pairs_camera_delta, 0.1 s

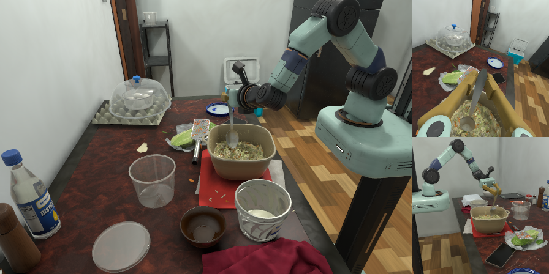R 72 -124 784, -34 -15 93, 94 -14 32, 12. Camera 1281, -1 -86 -51

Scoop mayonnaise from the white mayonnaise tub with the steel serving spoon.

position x=+0 y=+0 z=+0 grip=-12
